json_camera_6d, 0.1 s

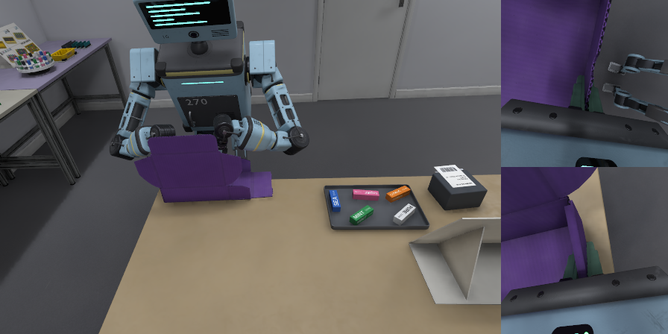R -314 83 1195, 4 99 13, -100 4 4, 9. L -166 11 1274, -32 77 55, 1 -58 81, 3. Base. Camera 782, -6 -80 -60
{"right": {"position": [-0.314, 0.083, 1.195], "rotation": [-0.036, 0.129, -0.991, -0.998, 0.040, 0.042], "gripper": 0.009}, "left": {"position": [-0.166, 0.011, 1.274], "rotation": [-0.948, -0.265, -0.177, 0.011, -0.580, 0.814], "gripper": 0.003}, "base": [0.000, 0.000, 0.000]}

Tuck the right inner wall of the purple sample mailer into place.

{"right": {"position": [-0.315, 0.092, 1.200], "rotation": [-0.035, 0.123, -0.992, -0.999, 0.019, 0.037], "gripper": 0.000}, "left": {"position": [-0.166, 0.012, 1.274], "rotation": [-0.950, -0.256, -0.179, 0.009, -0.595, 0.803], "gripper": 0.022}, "base": [0.000, 0.000, 0.000]}
